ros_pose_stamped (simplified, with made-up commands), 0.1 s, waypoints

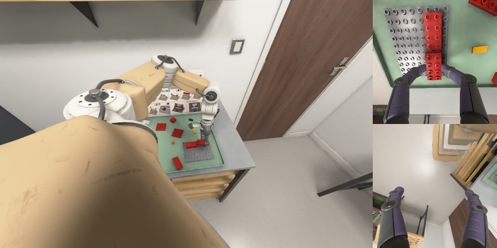R 283 -200 419, 0 0 -100, 0 100 0, 126, tips 0 -74 146, 0 74 147. L 364 373 47, -2 -1 -100, 41 91 -2, 26, tips 0 19 147, 0 -23 147. Base. Head 58 46. Camera 61 69 616, 37 59 -72, 84 -54 0
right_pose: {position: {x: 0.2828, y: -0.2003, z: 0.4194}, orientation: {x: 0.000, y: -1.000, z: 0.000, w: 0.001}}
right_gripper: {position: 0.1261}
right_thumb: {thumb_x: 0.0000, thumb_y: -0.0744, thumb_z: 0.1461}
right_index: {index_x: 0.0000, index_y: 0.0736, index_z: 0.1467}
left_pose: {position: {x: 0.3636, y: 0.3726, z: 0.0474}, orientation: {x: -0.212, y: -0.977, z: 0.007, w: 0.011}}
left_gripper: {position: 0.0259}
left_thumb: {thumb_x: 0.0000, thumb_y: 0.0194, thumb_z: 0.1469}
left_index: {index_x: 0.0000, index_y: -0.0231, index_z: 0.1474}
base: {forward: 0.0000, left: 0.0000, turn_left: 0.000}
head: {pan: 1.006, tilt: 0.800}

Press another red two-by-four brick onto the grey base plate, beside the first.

right_pose: {position: {x: 0.2827, y: -0.1996, z: 0.4196}, orientation: {x: 0.000, y: -1.000, z: 0.000, w: 0.001}}
left_pose: {position: {x: 0.3638, y: 0.3733, z: 0.0415}, orientation: {x: -0.206, y: -0.978, z: 0.007, w: 0.003}}
left_gripper: {position: 0.0104}
left_thumb: {thumb_x: 0.0000, thumb_y: 0.0069, thumb_z: 0.1426}
left_index: {index_x: 0.0000, index_y: -0.0044, index_z: 0.1413}
